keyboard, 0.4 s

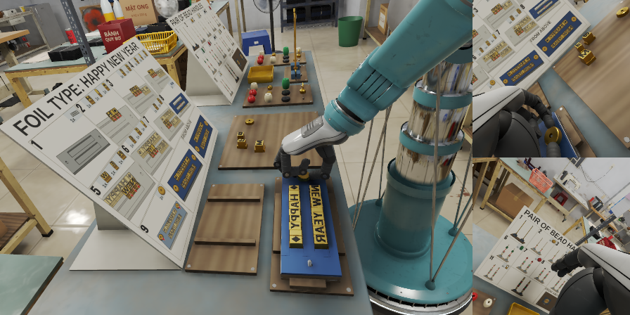R 79 60 954, 0 100 0, -92 0 38, 96, tips 15 -12 123, 21 106 124, 4 106 125. L 82 364 435, 0 100 0, 99 0 -13, 9, tips 13 -30 107, 22 -63 109, 6 -44 71. Base. Camera 379, -7 56 82, 99 13 0

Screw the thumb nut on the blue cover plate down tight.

L> x9 thumb -4 -3 0 index 4 2 -1
